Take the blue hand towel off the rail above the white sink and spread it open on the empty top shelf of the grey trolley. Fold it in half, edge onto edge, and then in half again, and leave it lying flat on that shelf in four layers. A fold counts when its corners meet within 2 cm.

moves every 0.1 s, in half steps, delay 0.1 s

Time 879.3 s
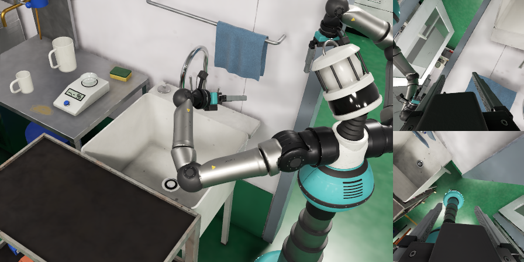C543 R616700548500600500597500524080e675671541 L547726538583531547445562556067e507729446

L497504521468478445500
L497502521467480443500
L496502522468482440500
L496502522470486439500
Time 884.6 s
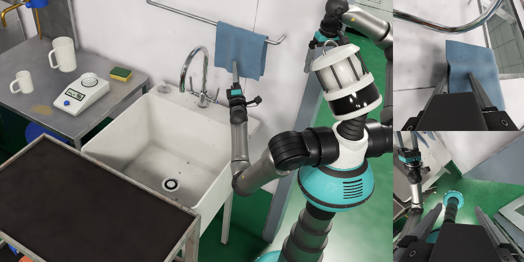C543 R616700549500600500597500524080e675671541 L550731599496456590474414457044e554776480

L500500500498500501490
L502500499500500500490
L500500500502500499478
L500500500
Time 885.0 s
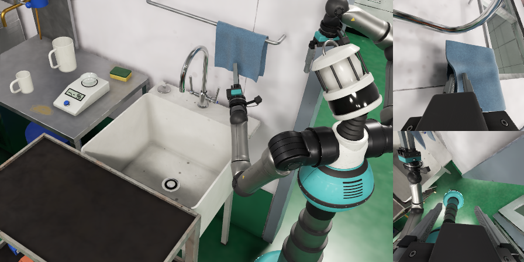C543 R616700549500600500597500524080e675671541 L550731599496457590474413457018e555776480

hold
hold
hold
hold
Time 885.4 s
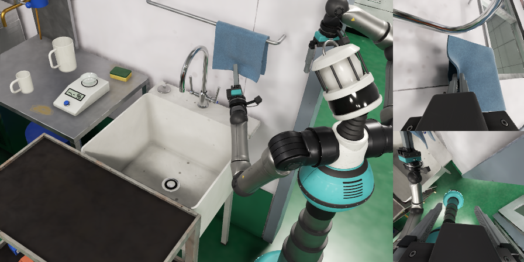C543 R616700549500600500597500524080e675671541 L550731599496456590474414457004e554776480

hold
hold
hold
hold
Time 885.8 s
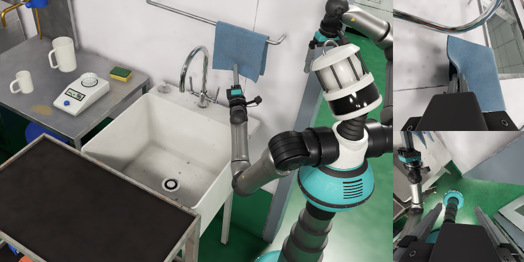C543 R616700549500600500597500524080e675671541 L550731599496456590474414457004e554776480

hold
hold
hold
hold
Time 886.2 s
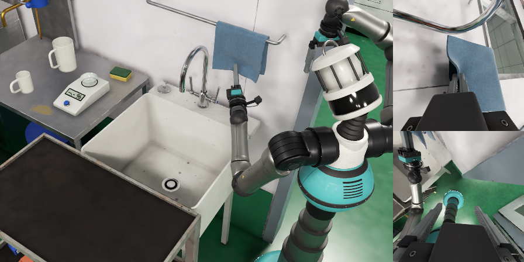C543 R616700549500600500597500524080e675671541 L550731599496456590474414457004e554776480

hold
hold
hold
L496492493498498501500
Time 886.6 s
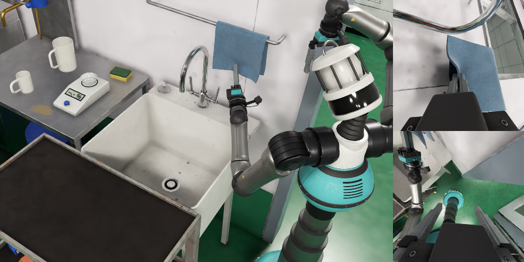C543 R616700549500600500597500524080e675671541 L550731599496456590474414457004e554776480

L491480482496498502500
L486462471496498502500
L479446462496496502500
L473434451494494505500
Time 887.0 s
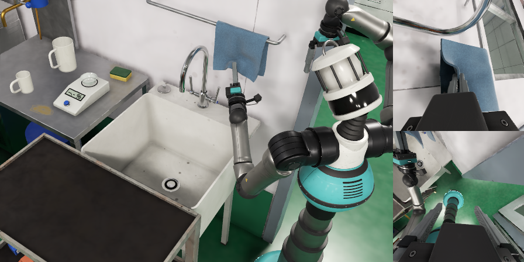C543 R615700549500600500597500524080e675671541 L547725594495459591475412459003e558777479

L470428444492494506500
L466432445491490504500
L466442450490486503500
L470458457487482500500
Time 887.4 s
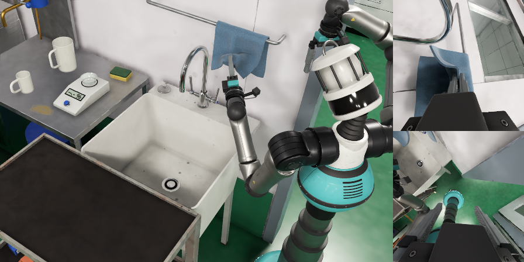C543 R615700548500600500597500524080e675671541 L540710583491464593481409463003e566778482

L471470463485476501500
L470482470482472500500
L469490473479470499500
L471492474479470499500e527480540
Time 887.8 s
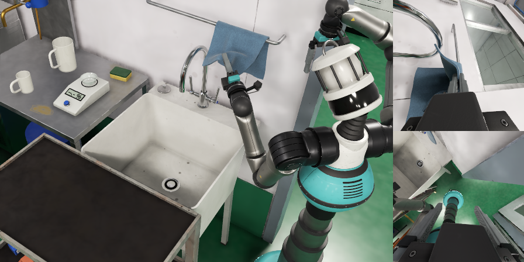C543 R616700549500600500597500524080e675671541 L533704575473476593487405472003e574775490

L471492474481468498500e511480535
L471492472481468498500e498480532
L470492470479468499500e500476536
L470492470479468499500e504474538
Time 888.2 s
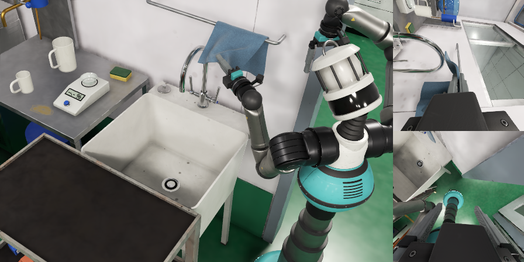C543 R616700549500600500597500524080e675672540 L527702569452489587492402483003e577771498

L471492470479468499500e493474535
L471492470479470499500e478476531
L471492468481470498500e479472530
L471492468481468498500e489470532
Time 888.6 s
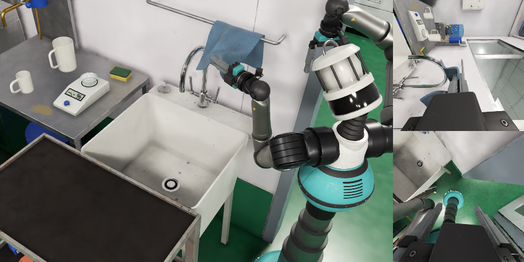C543 R615700549500600500597500524080e675671540 L521701562433502574493400496003e575765505

L472490467480468501500
L473490464479468499500
L476490461481468498500
L479490453482468496500
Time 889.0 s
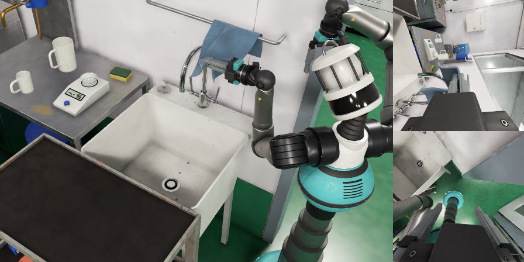C543 R615700549500600500597500524080e675671541 L515698554417512554492401509003e573759512

L482490442483468493500e503466528
L486492431485470492500e504466527
L488492423486468489500e496466524
L490492418487468488500e498462523
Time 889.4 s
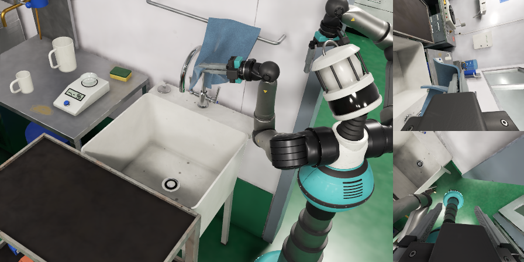C543 R616700549500600500597500524080e675672540 L511697540408521531484403518003e573752518

L493492414487468488500e512462523
L494492411487468488500e506462521
L493490414487466488500
L490492413487468487500
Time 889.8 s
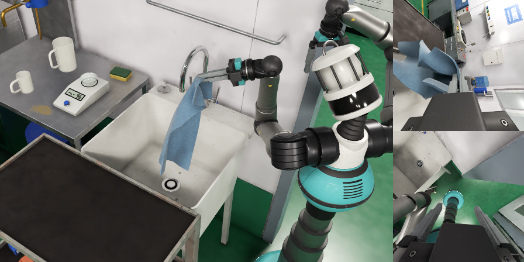C543 R616700549500600500597500524080e675672540 L509695521405531506471407521003e573744523

L490492413488472486500e484460517
L488496410489480483500e501450520
L483500408489488479500e504438522
L478506406489496474500
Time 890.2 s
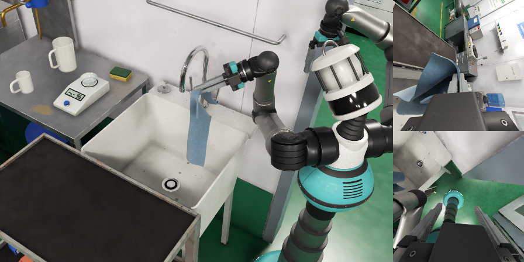C543 R616700549500600500597500524080e675672540 L507694502411543486455414523003e571734527

L472510404490504471500
L469512402494508470500e464388509
L471512401493510468500e462378499
L476510402491510469500e463372485
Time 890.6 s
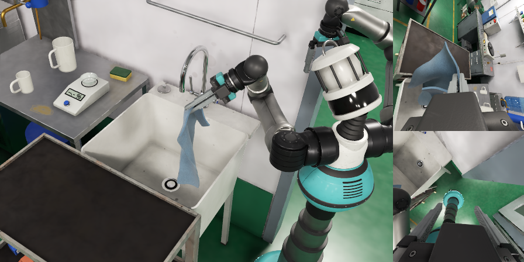C543 R615700549500600500597500524080e675671541 L500696480422561486438427529003e565714530

L479510403491510469500e453384472
L494512407492510470500e445402461
L512512407493510472500
L533512410495510476500
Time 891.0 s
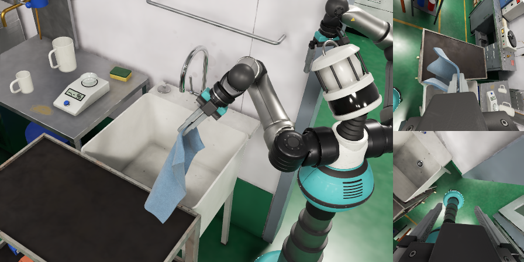C543 R615700549500600500597500524080e675672541 L498699459437577488425446539003e554688524

L550512412496510478500
L560512414496510478500
L564512417496510478500
L557512427495508480500
